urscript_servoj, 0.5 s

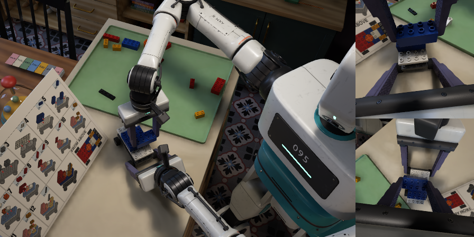R joints -49 105 52 123 -81 87 -44, 358 -345 119, -1 -1 -100, 100 -4 -1, 63. L joints 75 -12 -102 72 85 -27 -8, 372 -330 20, -1 -77 -64, -100 1 0, 89. Torso joints 356. Base. Camera 658 230 1110, -34 -48 -81, -85 52 5
servoj([-0.8605, 1.8391, 0.9085, 2.1399, -1.4102, 1.5204, -0.7634]) # right
rq_move(130) # right
servoj([1.3071, -0.2117, -1.7868, 1.2503, 1.4849, -0.4752, -0.1474]) # left
rq_move(77) # left
set_torso([0.356])
set_base([0.000, 0.000, 0.0000])

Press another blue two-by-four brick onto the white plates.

servoj([-0.8586, 1.9147, 0.8387, 2.0930, -1.3975, 1.4162, -0.7780]) # right
rq_move(150) # right
servoj([1.3075, -0.2109, -1.7866, 1.2510, 1.4846, -0.4747, -0.1469]) # left
rq_move(96) # left
